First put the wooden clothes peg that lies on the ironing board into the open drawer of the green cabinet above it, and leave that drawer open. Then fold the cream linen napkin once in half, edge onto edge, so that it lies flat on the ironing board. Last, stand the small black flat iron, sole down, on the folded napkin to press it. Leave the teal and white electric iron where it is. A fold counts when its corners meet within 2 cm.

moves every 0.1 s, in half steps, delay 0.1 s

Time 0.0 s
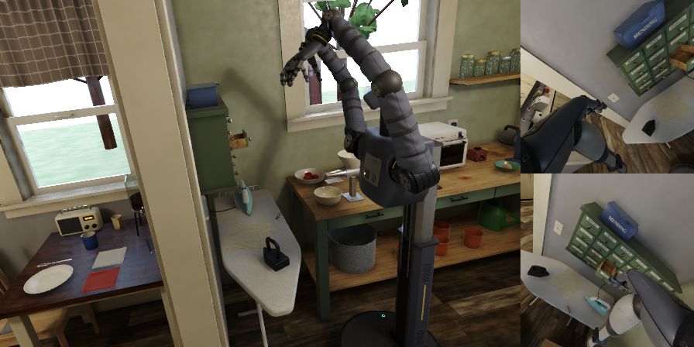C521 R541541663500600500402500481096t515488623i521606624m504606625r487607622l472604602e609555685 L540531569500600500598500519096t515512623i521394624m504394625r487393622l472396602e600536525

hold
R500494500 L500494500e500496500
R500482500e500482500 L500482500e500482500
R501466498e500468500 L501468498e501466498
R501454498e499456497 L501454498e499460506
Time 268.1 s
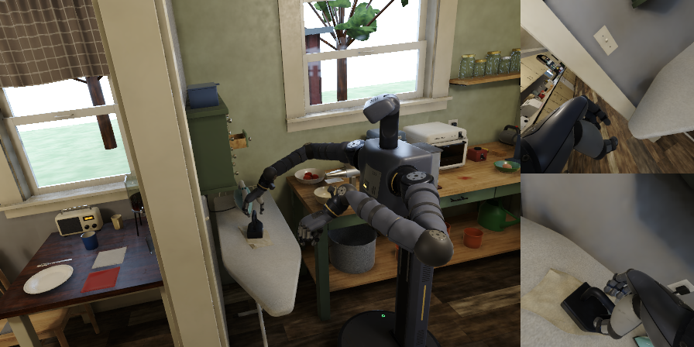C521 R475695631500600500402500479050t515514624i521579625m504579625r488580621l472581610e557639692 L528662502483598498598517510013t515473624i515434625m506456574r490460566l479461560e603632437

R509436513500492500500
R520440533500482500500
R531452549500472500500
R537466559500466500500
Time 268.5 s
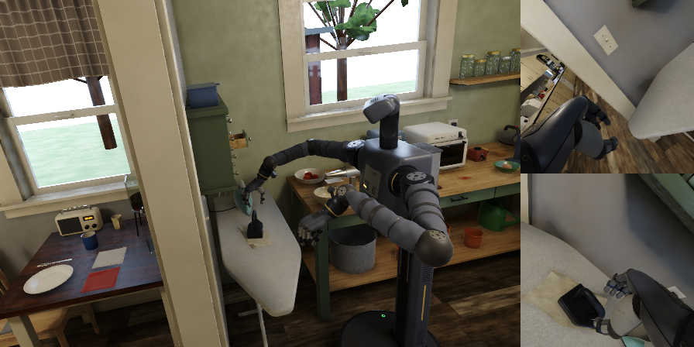C521 R478682635500600500405500470050t515514624i521579625m504579625r488580621l473581610e561635695 L528662502483598498598517510013t515473624i515434625m506456574r490460566l479461560e603632437

R540476562498464499500
R541478565498462499500
R541478565500462500500
R540478562500464500500
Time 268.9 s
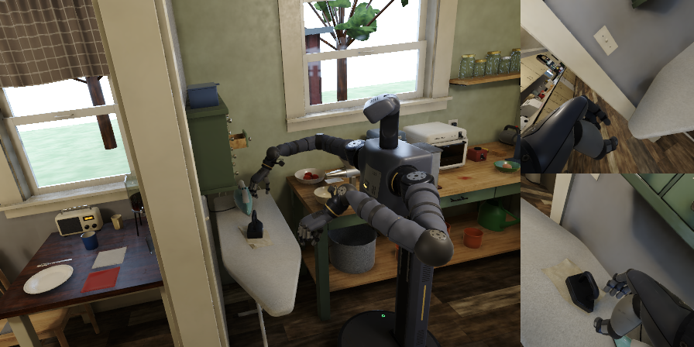C521 R487677649500600500416500445050t515514624i521579625m504579625r488580621l473581610e573630702 L528662502483598498598517510013t515473624i515434625m506456574r490460566l479461560e603632437

R535482553500468500500
R526486540500476500500
R513492524500486500500
R505498509501494498500
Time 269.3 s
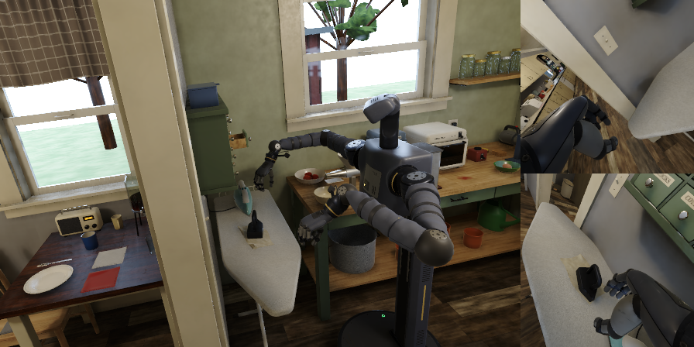C521 R493673659499600500429499429050t515514624i521579625m504579625r488580621l473581610e582627705 L529662502483598498598517510013t515473624i515434625m506456574r490460566l479461560e603632437

hold
hold
hold
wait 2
R499502502
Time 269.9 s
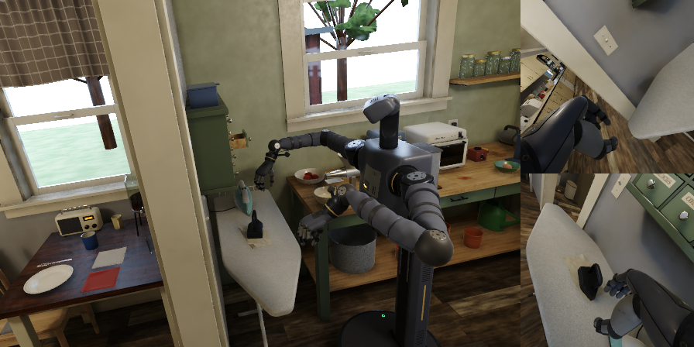C521 R494673660500600500430500428050t515514624i521579625m504579625r488580621l473581610e583627706 L528662502483598498598517510013t515473624i515434625m506456574r490460566l479461560e603632437

R497506503
hold
hold
hold
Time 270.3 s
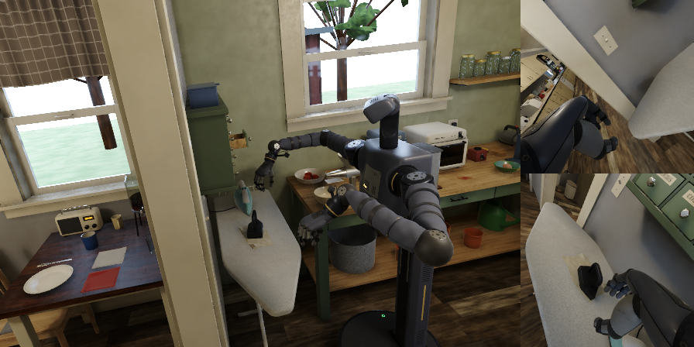C521 R493674660500600500430500428050t515514624i521579625m504579625r488580621l473581610e582627705 L528662502483598498598517510013t515473624i515434625m506456574r490460566l479461560e603632437

hold
hold
hold
hold
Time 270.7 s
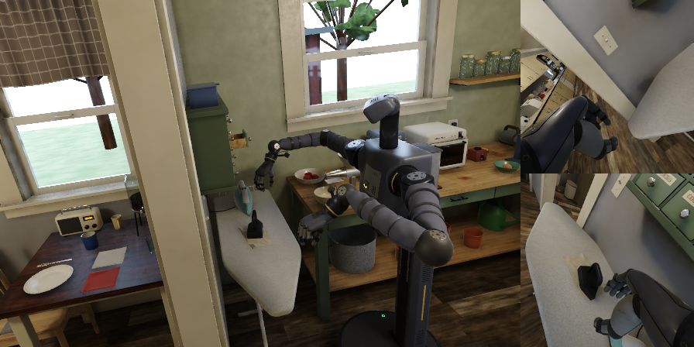C521 R493674660500600500430500428050t515514624i521579625m504579625r488580621l473581610e582627705 L528662502483598498598517510013t515473624i515434625m506456574r490460566l479461560e603632437

hold
hold
hold
hold
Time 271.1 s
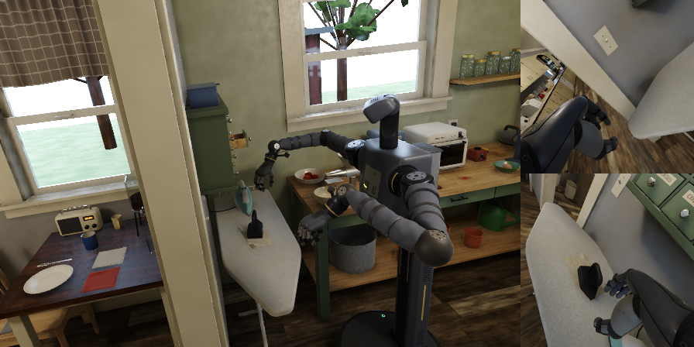C521 R493674660500600500430500428050t515514624i521579625m504579625r488580621l473581610e582627705 L528662502483598498598517510013t515473624i515434625m506456574r490460566l479461560e603632437

done
